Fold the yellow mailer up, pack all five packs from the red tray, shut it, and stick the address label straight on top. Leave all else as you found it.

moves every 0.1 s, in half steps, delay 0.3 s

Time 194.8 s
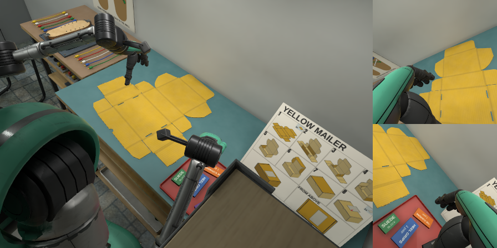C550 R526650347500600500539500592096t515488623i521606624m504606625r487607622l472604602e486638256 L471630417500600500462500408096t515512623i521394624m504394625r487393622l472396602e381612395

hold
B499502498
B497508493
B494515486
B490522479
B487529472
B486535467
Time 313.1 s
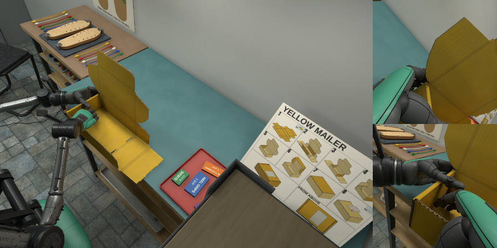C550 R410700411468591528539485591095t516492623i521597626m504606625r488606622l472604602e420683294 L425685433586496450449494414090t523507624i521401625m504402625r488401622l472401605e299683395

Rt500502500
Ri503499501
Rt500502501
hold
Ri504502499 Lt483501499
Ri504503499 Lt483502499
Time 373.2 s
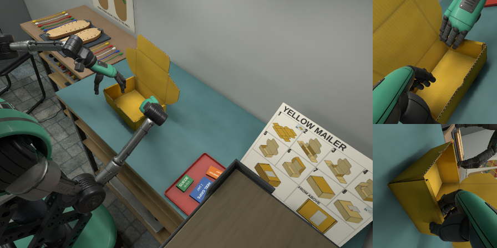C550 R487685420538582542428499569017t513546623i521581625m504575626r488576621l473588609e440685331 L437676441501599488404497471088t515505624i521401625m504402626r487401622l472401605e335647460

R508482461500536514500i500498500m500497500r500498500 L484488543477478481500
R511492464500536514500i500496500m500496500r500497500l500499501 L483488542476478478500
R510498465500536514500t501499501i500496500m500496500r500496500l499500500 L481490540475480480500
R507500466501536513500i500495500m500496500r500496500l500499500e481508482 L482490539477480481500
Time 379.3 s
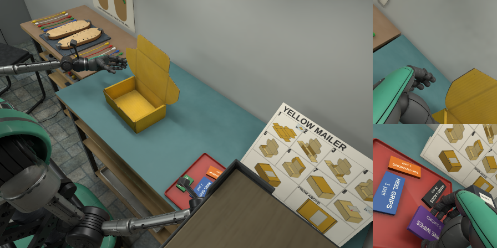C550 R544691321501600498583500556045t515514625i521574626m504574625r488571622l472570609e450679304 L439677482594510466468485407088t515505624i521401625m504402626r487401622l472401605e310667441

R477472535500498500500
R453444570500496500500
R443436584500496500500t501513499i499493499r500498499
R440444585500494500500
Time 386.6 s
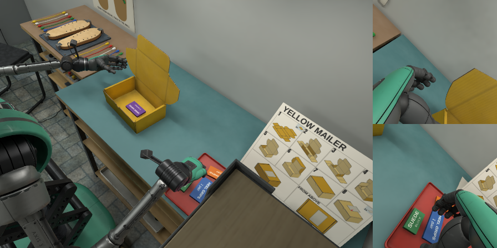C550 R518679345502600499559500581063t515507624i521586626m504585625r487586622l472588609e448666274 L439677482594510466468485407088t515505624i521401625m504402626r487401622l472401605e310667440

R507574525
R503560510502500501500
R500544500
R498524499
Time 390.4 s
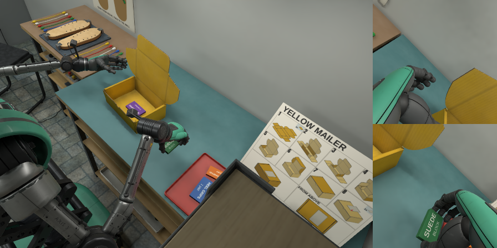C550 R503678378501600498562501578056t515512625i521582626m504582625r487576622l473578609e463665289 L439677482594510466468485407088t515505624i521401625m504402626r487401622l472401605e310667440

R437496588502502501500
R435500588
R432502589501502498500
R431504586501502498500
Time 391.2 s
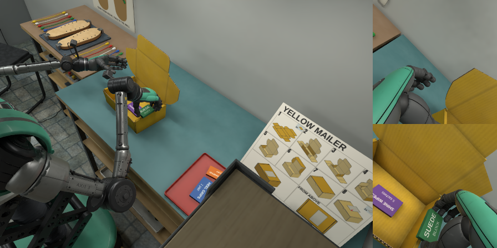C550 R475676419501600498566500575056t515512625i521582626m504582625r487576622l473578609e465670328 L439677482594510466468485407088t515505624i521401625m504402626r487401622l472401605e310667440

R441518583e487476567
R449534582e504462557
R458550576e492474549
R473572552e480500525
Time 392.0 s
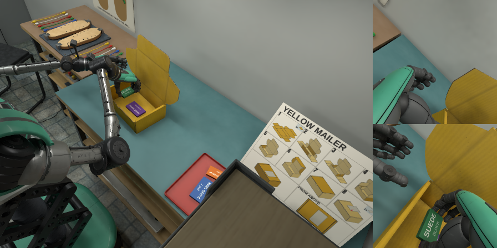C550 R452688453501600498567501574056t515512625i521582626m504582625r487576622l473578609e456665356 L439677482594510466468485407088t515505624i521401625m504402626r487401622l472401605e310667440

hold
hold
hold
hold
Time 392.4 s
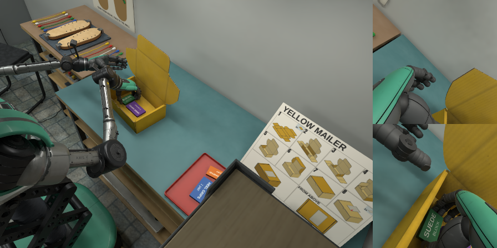C550 R452700454501600498567501574056t516511625i521582626m504582625r487576622l473578609e454668355 L439677482594510466468485407088t515505624i521401625m504402626r487401622l472401605e310667440

hold
R501502498
hold
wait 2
Re475518497
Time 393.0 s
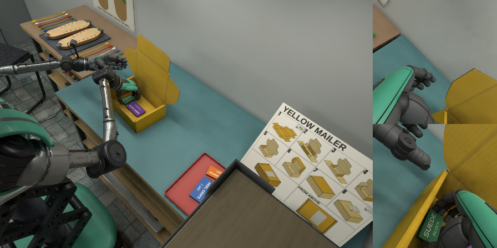C550 R452700454501600499567500574055t516511625i521582626m504582625r487576622l473578609e454668354 L439677482594510466468485407088t515505624i521401625m504402626r487401622l472401605e310667440

Re448536497
R498500499500500500500e434538500
Re428534501
R500500500e423528504
Re429522506
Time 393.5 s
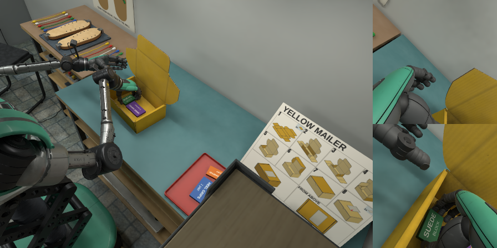C550 R452700454501600499567500574055t516511625i521582626m504582625r487576622l473578609e449671354 L439677482594510466468485407088t515505624i521401625m504402626r487401622l472401605e310667441

hold
hold
Re493500500
hold
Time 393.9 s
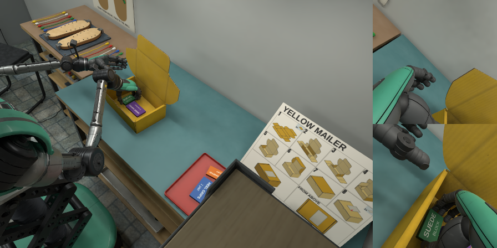C550 R452700454501600499567501574055t516511625i521582626m504582625r487576622l473578609e433678355 L439677482594510466468485407088t515505624i521401625m504402626r487401622l472401605e310667440

Rt502513499i499492499m500496500
R500502500t501508500i499495500m500497500
Rt500501500i500499500m500499500
Rt499499500i501501500m500501500r500501500l500501500
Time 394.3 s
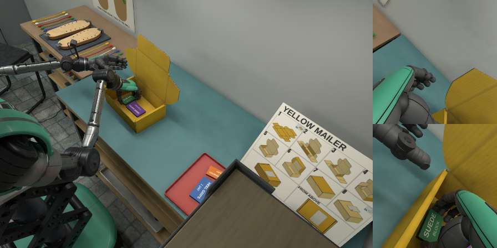C550 R452700454501600499567500574055t516511625i521582626m504582625r487576622l473578609e431678355 L439677482594510466468485407088t515505624i521401625m504402626r487401622l472401605e310667440

Rt500499500i501502500m500502500r500502500l500502500
Rt500498500i500503500m500503500r500503500l500503500
Rt500498500i500503500m500503500r500503500l500503500
Rt500497500i500505500m500504500r500504500l500504500
Ri500505500
Ri500505500m500503500
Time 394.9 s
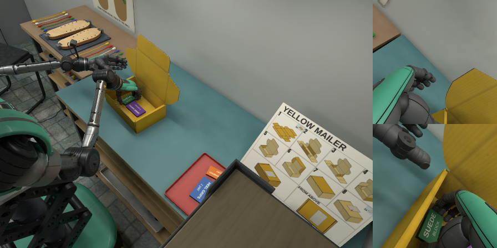C550 R452700454501600499567500574060t516509625i521584625m504584625r487578622l473581609e431678355 L439677482594510466468485407088t515505624i521401625m504402626r487401622l472401605e310667440

hold
R501482498e512496504
R500438497e540480513
R505406489i500499500m500499500r500504500l500504500e567468516
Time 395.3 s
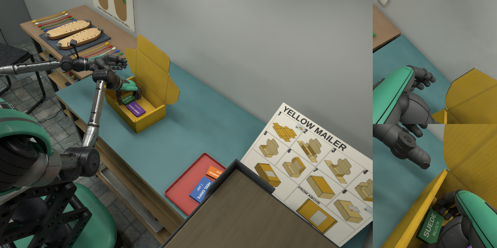C550 R452700454501600499567500574066t516506625i521588625m504587625r487582622l473584609e431678355 L439677482594510466468485407088t515505624i521401625m504402626r487401622l472401605e310667440

R519408470500502500500t499500500i500498500r500506500l500503500e582466502
R535432447500504500500e588470477
R552454427499508502500l500502500e594474451
R562468416497510500500e585478435
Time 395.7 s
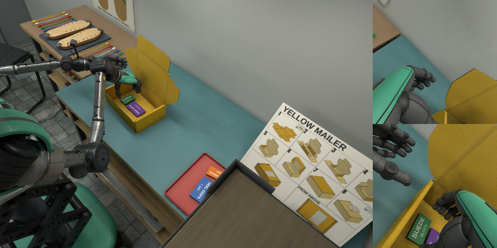C550 R453687452501600499568500574067t516506625i522589625m504588625r487584622l473587610e439674357 L439677482594510466468485407088t515505624i521401625m504402626r487401622l472401605e310667440

R566476417497510500500e561490435
R566478417499514502500e538498436
R564488410499524502500e525506434
R562494406499532502500e518506434
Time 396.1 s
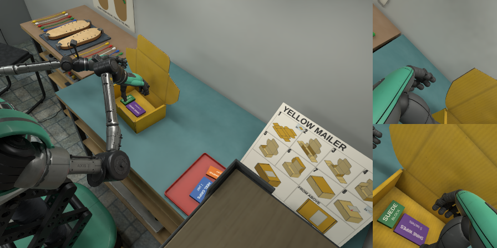C550 R464677437502600499572499570066t515506625i521588625m504587625r487588622l472589609e458669348 L439677482594510466468485407088t515505624i521401625m504402626r487401622l472401605e310667441

R560496405497536500500
R560496408498536499500
R562498409498536499500
R563502412498536499500
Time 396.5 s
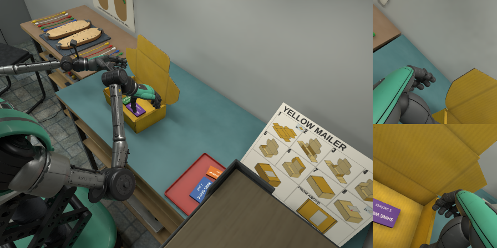C550 R477675418500600499584500555066t515506625i521588625m504587625r487588622l472590609e464670333 L439677482594510466468485407088t515505624i521401625m504402626r487401622l472401605e310667441

R562504419497538500500
R561504425497538500500
R558504429498538499500
R557504430498538499500e503494461
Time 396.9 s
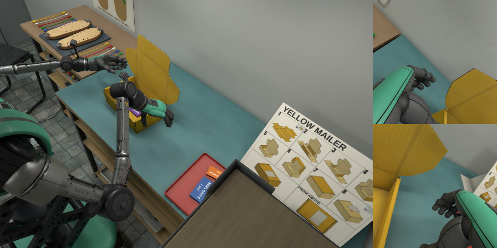C550 R490675399500600499595500531066t515506625i521588625m504587625r487588622l472590609e465671320 L439677482594510466468485407088t515505624i521401625m504402626r487401622l472401605e310667441

R558504429498536499500e505492462
R558504429500536500500e510484458
R553504429500536500500e523464447
R550502433498536499500e529452445
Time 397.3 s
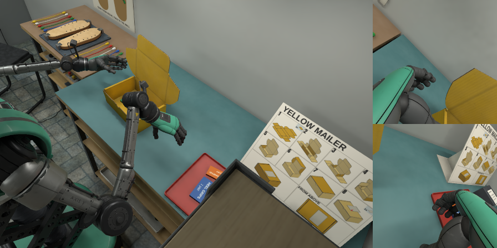C550 R502676383500600498600500503066t515506625i521588625m504587625r487588622l472590609e465670311 L439677482594510466468485407088t515505624i521401625m504402626r487401622l472401605e310667441

R553504432498538499500e520460455
R556506432500538500500e511470464
R556504432500536500500e508474469
R554504431498536499500e507476473
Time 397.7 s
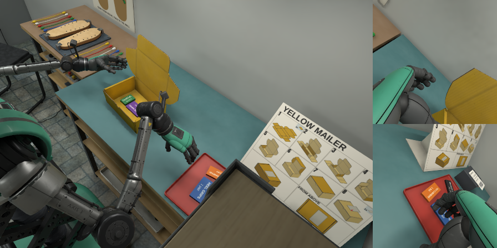C550 R514677368500600498597500476066t515506625i521588625m504587625r487588622l472590609e469664300 L439677482594510466468485407088t515505624i521401625m504402626r487401622l472401605e310667440

R557502430498536499500e506478477
R547504440500530500500e505484486
R525502469500516500500
hold
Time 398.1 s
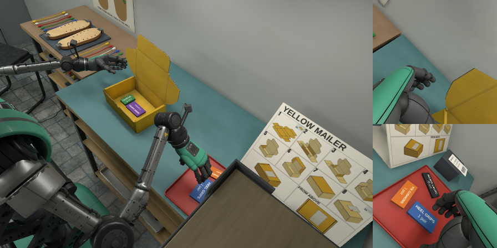C550 R526678353499600498587500451066t515506625i521588625m504587625r487588622l472590609e471658293 L439677482594510466468485407088t515505624i521401625m504402626r487401622l472401605e310667440

hold
hold
hold
hold
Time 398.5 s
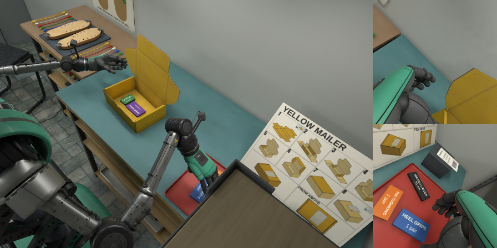C550 R531678347499600499581500442066t515506625i521588625m504587625r487588622l472590609e471656291 L439677482594510466468485407088t515505624i521401625m504402626r487401622l472401605e310667440

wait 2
R513538502t500503500i500497500m500497500r500497500l500497500
R527574504i499498500m500499500
R522588503t500501500m500498500r500499500l500499500e489516502
R510580500t500501500i500499500r500499500l500500499
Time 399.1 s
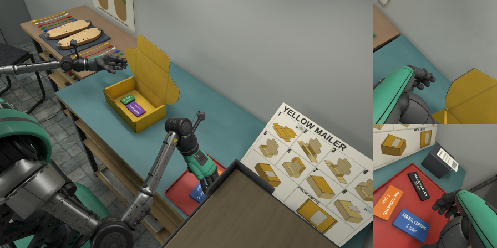C550 R531679347499600499581500442066t515506625i521587625m504587625r487588622l472589609e471656291 L439677482594510466468485407088t515505624i521401625m504402626r487401622l472401605e310667440

R501562498t500505500i500497500m500498500l500499500
R498540499t500500499i500499500m500499500l500499500
R498518499t500504500i500497500m500498500
Rt500498500i500501500m500500501l500501500
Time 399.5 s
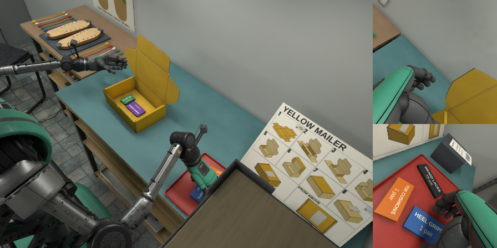C550 R535697347498600498581500442061t515509625i521585625m504585625r487585622l473586609e469659291 L439677482594510466468485407088t515505624i521401625m504402626r487401622l472401605e310667440

R500504500t500499500m500501500
Rm500501500
Rt500502500i500497500m500497500r500497500l500496500
Rt500505500i500495500m500495500r500495500l500494500
Rr500495500
Rt500505500i500495500m500495500r500495500l500495500
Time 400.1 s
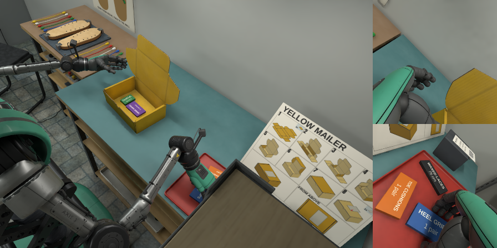C550 R535700347499600498581500442058t515510624i521584625m504584625r487585622l472587609e468661291 L439677482594510466468485407088t515505624i521401625m504402626r487401622l472401605e310667440

Rt500504500i500495500m500495500r500495500l500494500
Rt500504500i500495500m500495500r500495500l500494500
R500504500499500502500t500504500i500495500m500495500r500495500l500495500
Rt500499500i500495500m500499500r500494500l500495500
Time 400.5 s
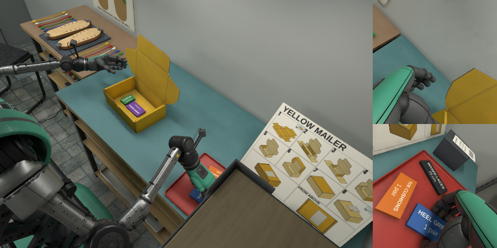C550 R535700347499600499581500442052t515513624i521581625m504579625r487580622l472581609e468661291 L439677482594510466468485407088t515505624i521401625m504402626r487401622l472401605e310667440

R499502502i500495500m500501500r500494500l500495500
R499496502i500495500r500500499l500495500
R499484502t500501500i500494500l500495500
R502458501i500494500l500495500
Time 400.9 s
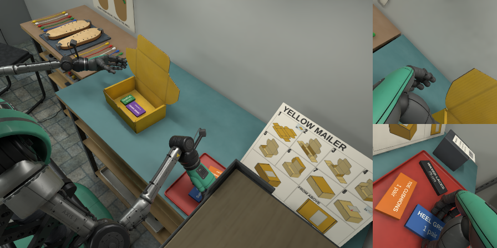C550 R535700347499600498581500442047t515514625i521577626m504575626r487573622l472573609e468661291 L439677482594510466468485407088t515505624i521401625m504402626r487401622l472401605e310667440

R502440501t500506500i500498500m500498500l500502500
R500458500t500511499i500497499m500497499
R500484500t501515498i500495498m500496499r500499500
Rt501512498i500493498
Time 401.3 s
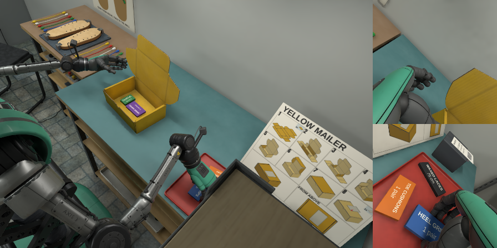C550 R535696348499600498581500442047t515512625i521573626m504576626r487573621l472567609e469660292 L439677482594510466468485407088t515505624i521401625m504402626r487401622l472401605e310667440

Rt501512498i500490498m500495499l500499500
R498494503500498500500
R480470525500486500500t501512499
R461446548500472500500
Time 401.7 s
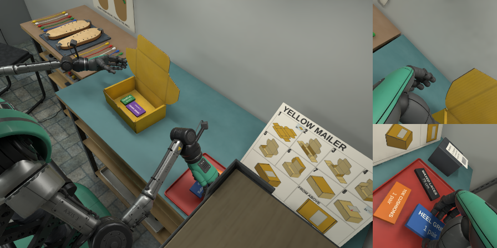C550 R535690348499600498581500442043t515516624i521574625m504574625r487573621l472570609e470658292 L439677482594510466468485407088t515505624i521401625m504402626r487401622l472401605e310667440

R447442561500466500500
R443452560500466500500e510492510
R443468560500464500500e509496511
R445484559502464501500e504502515
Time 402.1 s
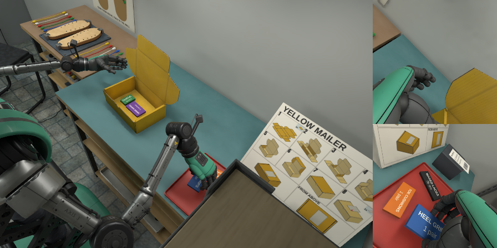C550 R531684353499600498587500451043t515515624i521573625m504573625r487572621l472569609e471658293 L439677482594510466468485407088t515505624i521401625m504402626r487401622l472401605e310667440

R446494562502464501500e502508518
R446496562502464501500
R444498561499464502500
R443498560500464500500t502513499i499492499m500497500
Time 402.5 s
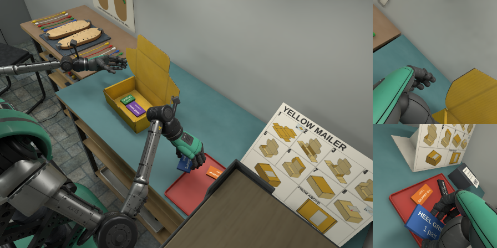C550 R520677364500600497596499472043t515515624i521573625m504573625r487572621l472569609e473657296 L439677482594510466468485407088t515505624i521401625m504402626r487401622l472401605e310667440

R443496560502464501500
R444494561502464501500
R444494561502464501500
R442494561500464500500
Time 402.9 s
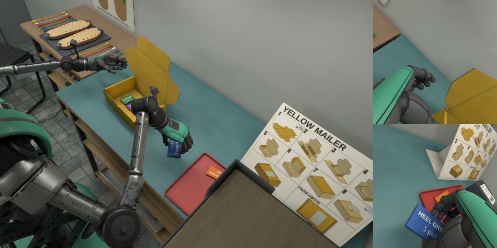C550 R509676378500600497600500498043t515515624i521573625m504573625r487572621l472569609e473659301 L439677482594510466468485407088t515505624i521401625m504402626r487401622l472401605e310667440

R442494561500464500500
R442496561502466501500e501504540
R439498569502468501500
R437500578502470501500
